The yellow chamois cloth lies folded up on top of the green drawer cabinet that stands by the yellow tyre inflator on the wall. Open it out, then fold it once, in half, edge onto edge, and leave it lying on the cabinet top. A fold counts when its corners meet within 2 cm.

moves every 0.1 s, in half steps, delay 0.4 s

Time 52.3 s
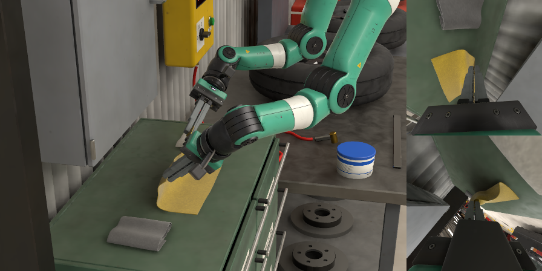C524 R487665620462545419583555492002e566631692 L477667568441566546427432502002e561622575

hold
R497502500499498499500 L513504496498508504500
R495502497499498496500 L529508493497516511500
R493504495497496494500 L539514492496522514500
R495504494496496493500 L539516492495524515500
R495506494496496493500 L534520493495522512500
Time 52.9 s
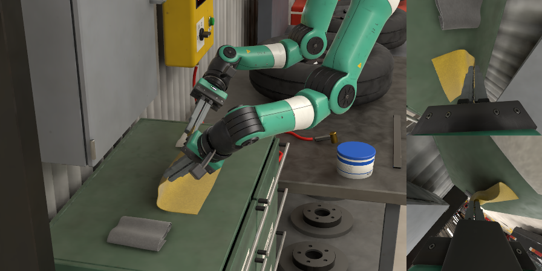C524 R487665620462545419583555492002e567631692 L477667568441565547427432503002e561622575

R496506493498496491500 L530520495495520512500
R493506493498494491500 L527524494497518511500
R493508493498494491500 L521528497497518511500
R490510492498494491500 L519532497497518508500
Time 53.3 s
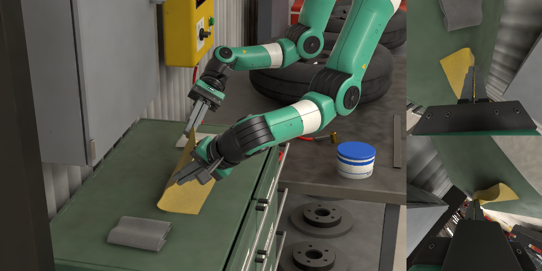C524 R486666620465545418585553493002e564630692 L482669567441562552433427512002e564623574

R492510491498494491500 L516536497497516508500
R490510492496494490500 L514540495498514507500
R492510494496494490500 L512540495497512505500
L507528496497508503500
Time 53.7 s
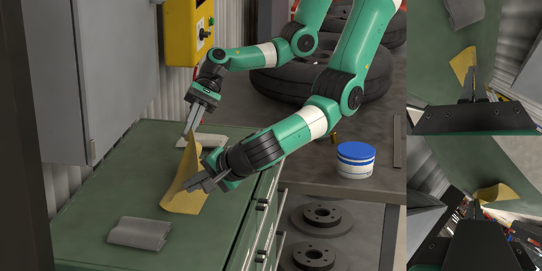C524 R485667618470545416587548495002e560628691 L487673566443559557440423521002e564622571

R497504497
hold
hold
hold
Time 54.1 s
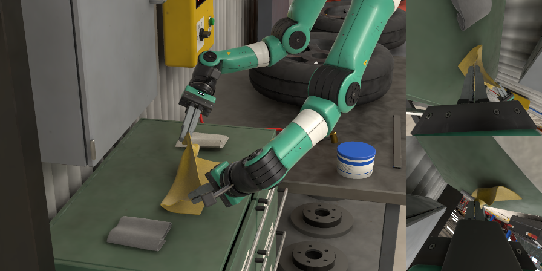C524 R484669617476545414590543497002e554625689 L490680566446557561447420528002e561617566

L496496501500500500512
L493492504500500500518
L493490504
L496492504
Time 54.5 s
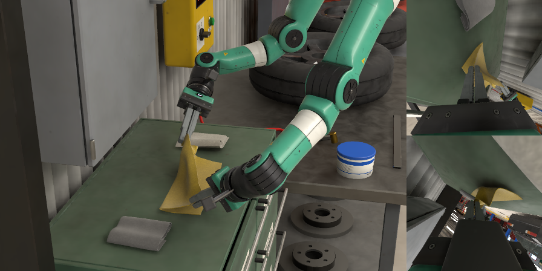C524 R484669617477545414591542497002e553625689 L490681566447558562447420529002e560616564

hold
hold
L503498495
L509500486
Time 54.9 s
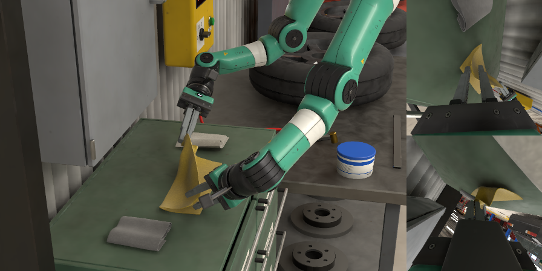C524 R484669617477545414591542497002e553625689 L489680566447558562447420529020e560616565

L518498478
L523498471
L527498470500498500500
L524496470
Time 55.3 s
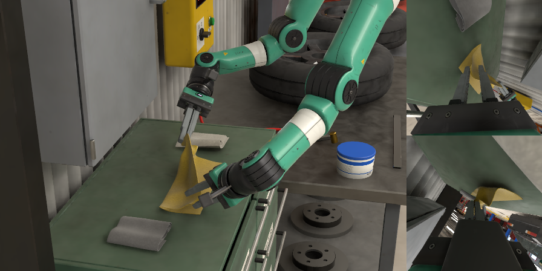C524 R484669617477545414591542497002e553625689 L489680566447558562447420529020e560617565

L521486476498498504500
L515476481495500507500
L512468486491504514500
L512464492489508518503
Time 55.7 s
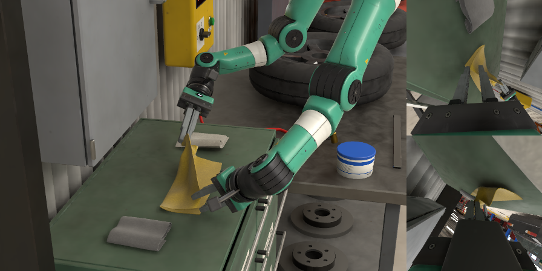C524 R484669617477545414591542497002e553625689 L493679561446558561447420529020e561616563

L513466502485514525500
L513472515480518529493
L519480534474522534500
L523484549468528539488
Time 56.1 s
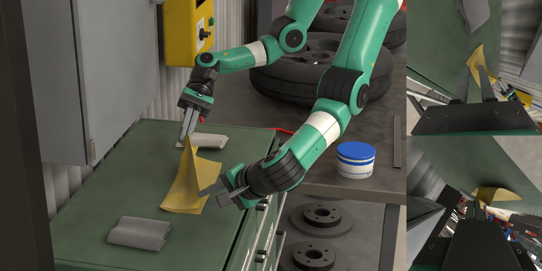C524 R484669617477545414591542497002e553625689 L496675558444557560452419532020e565619564

L528486564464532543500
L527488572459536547500
L526492576459536547500
L523494576459536547500
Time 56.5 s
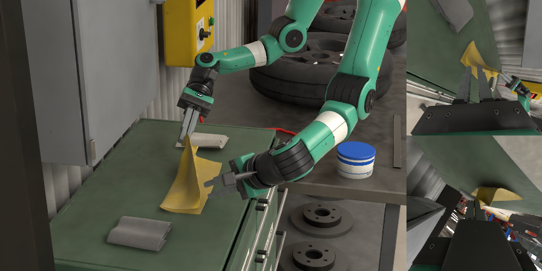C524 R484669617477545414591542497002e553625689 L499670561440555558470417548007e571623569

L517498576461536546500
L512502573459536545493
L503508575461536543500
L494512578461534543500
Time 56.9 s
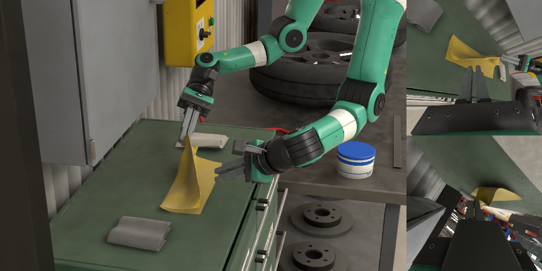C524 R484669617477545414591542498002e553625689 L503668573438553558505429570007e579630581

L487516581461534543500
L481520584461534543500
L476524587459534545500
L473524584461532543500
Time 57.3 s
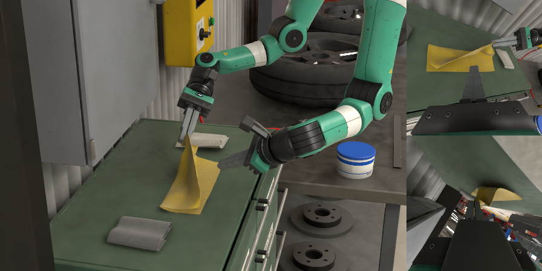C524 R484669617477545414591542497002e553625689 L505669586437551559537454580000e585633591

L480518561473522530500
hold
L498502507497502505500
L500500500
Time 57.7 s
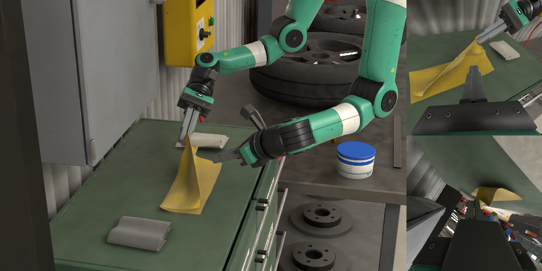C524 R484669617477545414591542497002e553625689 L501673601436548560562487577000e590634597

hold
hold
hold
hold
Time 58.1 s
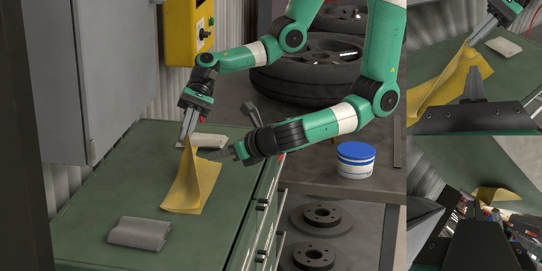C524 R484669617477545414591542497002e553625689 L499674607435547560568500573000e591634599

L490506509
L478510520
L469516528
L467516529
L470516527
L470516527
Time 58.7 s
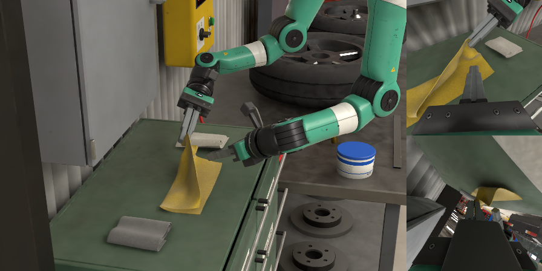C524 R484669617477545414591542497002e553625689 L499674607435547560568500574000e591634599

L470516527
L469516528
L472514525
L475514523
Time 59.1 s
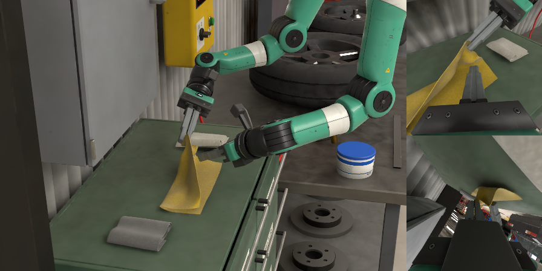C524 R484669617477545414591542497002e553625689 L493677612435547560568500573000e588634598

L481514517
L486514515
L490514509
L493514507
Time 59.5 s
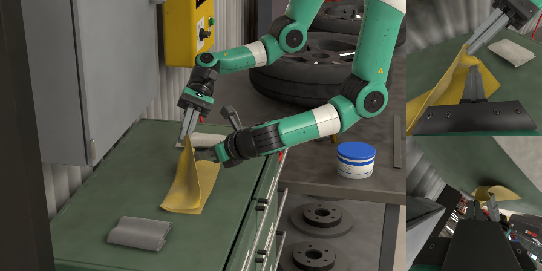C524 R484669617477545414591542497002e553625689 L488680617435547560568500574000e584633597

L496510504
hold
hold
hold
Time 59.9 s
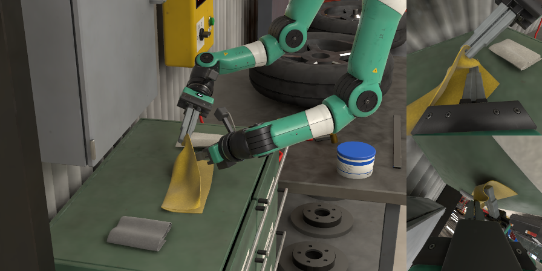C524 R484669617477545414591542497002e553625689 L485682620435547560568500574000e581633597

hold
hold
hold
R505496503502496509500
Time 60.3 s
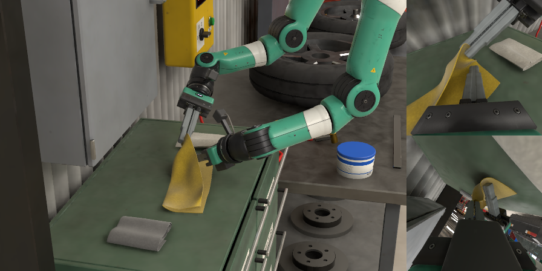C524 R484669617477545414591542497002e553625689 L484683620435547560568500574000e580633597

R512496505503492516500
R518496508507490523500
R519498507507490526500
R519496507507490526500
R522498507508490527500
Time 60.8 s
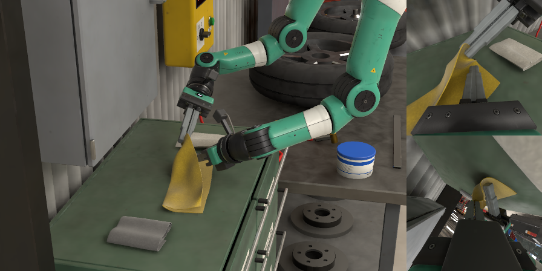C524 R484669617477545414590543498002e553625689 L484683620435547560568500574000e580633597

R521500508510488529500
R522506507511488530500
R522510507511488530500
R525514507512490532500
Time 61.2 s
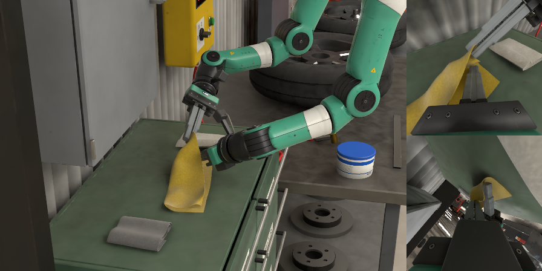C524 R487669618475545414583555505002e558627690 L485683620435547560568500574000e580633597

R525516507514490533500
R525518507512490532500
R517514504510492523500 L500502500
R510508502
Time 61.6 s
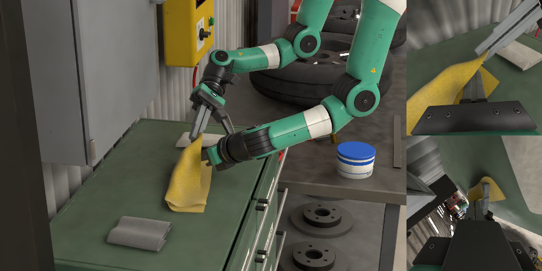C524 R490669619473546416571569515002e563630692 L485683620435547560568500574000e580633597

hold
hold
hold
L501498499
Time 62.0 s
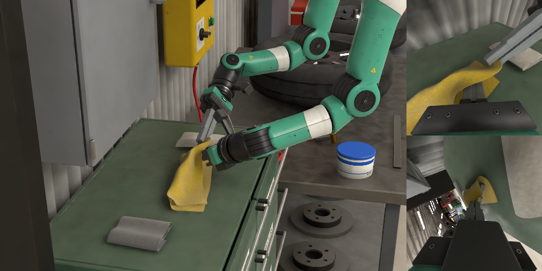C524 R495672620469547417556579524002e569631693 L485683620435547560568500574000e580633597

L504496496500500497500
R503500500499498501500 L509494492
L512494486
R503504500501498501500 L519496483
L525498477
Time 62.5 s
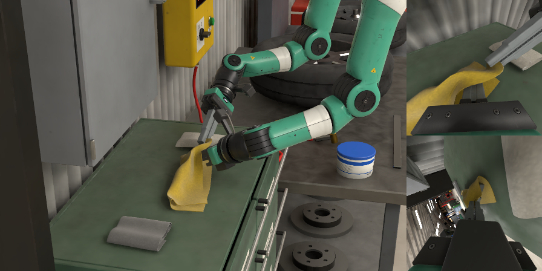C524 R495673620468547418555580525002e570632693 L485683620435547560568500574000e580633597

R503506497503500503500 L533498471
R504506499501500504500 L539498465
R506508497501498504500 L542500463
R509510498503498503500 L540500461
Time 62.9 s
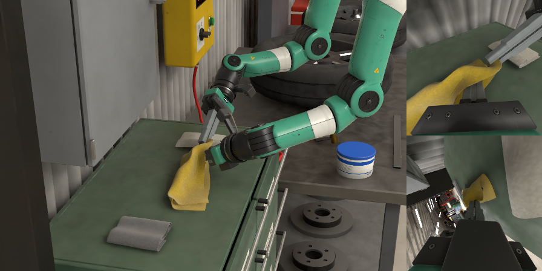C524 R495673620469547417554580525002e570632693 L487682618435547560568499574000e582633597

R507510496504498504500 L540498464
R510512496504498504500 L539496465499500499500
R509512498504498504500 L540494467497498497500
R507514499504500504500 L537492469
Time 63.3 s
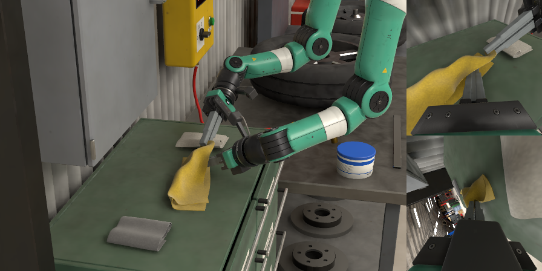C524 R496674620468547418552581526002e571632693 L494682612435547560568499574000e586634597

R506514497504500504500 L534490469497496497500
R506516497504498504500 L529488469496494496500
R504516499505498506500 L523486466495492494500
R503516500507498505500 L520484466495492494500
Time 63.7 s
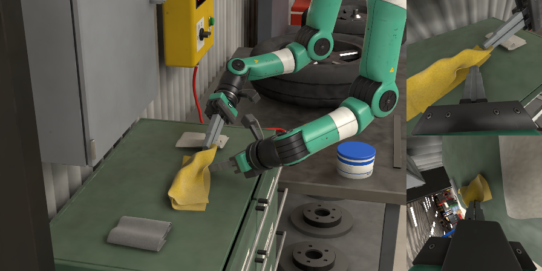C524 R498676619468548418550582529002e571632693 L501681605435548559567499574000e590634598

R503516500507498505500 L518482463493490493500
R501514499505498503500 L513480461491488490500
R501510499 L509476459491486487500
R501508499504500502500 L508472458489484485500
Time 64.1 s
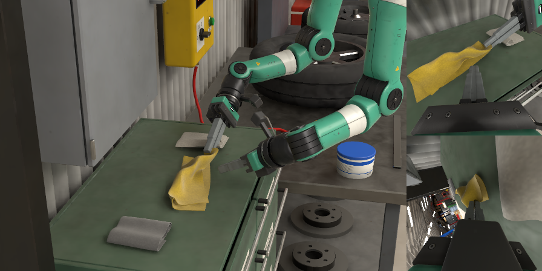C524 R498679619467549419547583531002e572632693 L506679600435551555564500577000e593634600

L504470456490480482500
L501470459488480481500
R501502501 L497478470491486487500
hold
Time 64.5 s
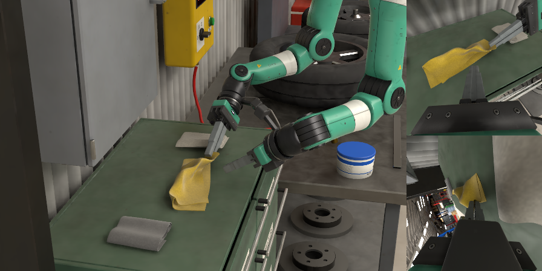C524 R499681619467551421545582534002e572632693 L509675593434558548559500581000e595634602

hold
hold
hold
R500500503 L489502491499494496500
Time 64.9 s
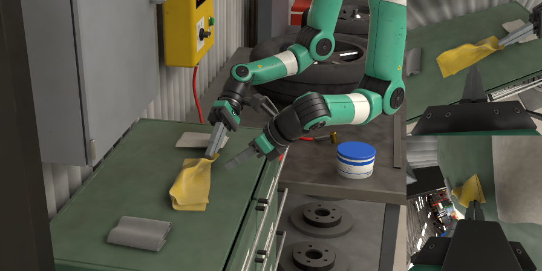C524 R499681619467552421545582535002e572632693 L509671586436567537550500587000e595634601

R500500506 L478506482496488493500
R500500508 L467508476493484490500
R500500508 L466512477493482490500
R501500507 L467514478495484488500
R500500506 L468516480495484488500
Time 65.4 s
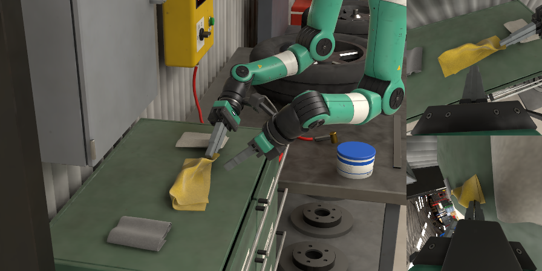C524 R499682619467552421545582535002e572632693 L508671585436568535548500588000e594634601

L468516480495486488500
R500500503 L468518483495484488500
L465524485495486488500
R500502503 L464528487495486488500
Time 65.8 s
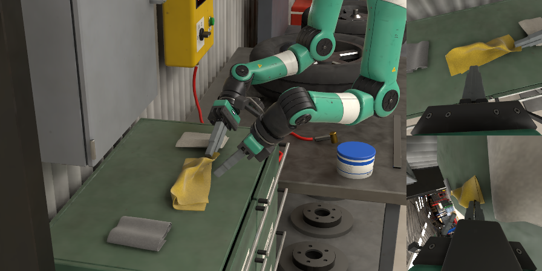C524 R499682621467552421545582535002e573632693 L502673581438574527539500592000e591634598

L467530490496488490500
R500504500 L474530492498490491500
L483526496497494494500
R500504497 L493522498
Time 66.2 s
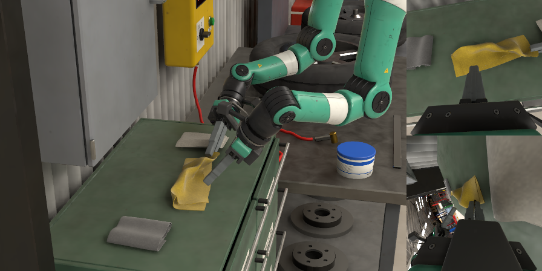C524 R499682621467552421545582535002e573632694 L496677578441579519531500595000e586634596

R500504500 L499516499
R500506500 L500512497
L501508499
L500504500
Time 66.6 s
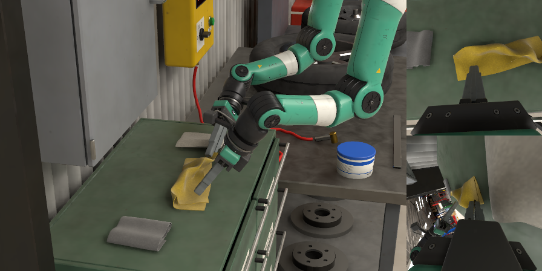C524 R499682621467552421545582535002e573632694 L492682577445582515526500597000e581633594

hold
hold
hold
R501506501 L500502500
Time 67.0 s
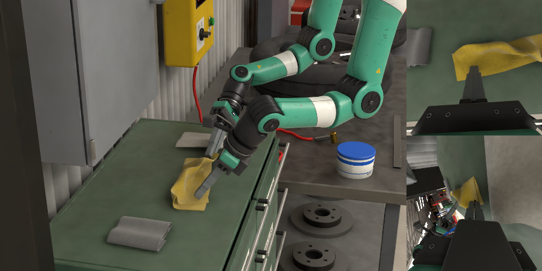C524 R499682621467551421545582535002e573632693 L492684577445582515526500597000e580633594

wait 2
L500504500
L500504500500502500500
L500502497500504500500
L500502494500508500500
L500502492500510500500
L501504489500514500500
L501504486500516500500
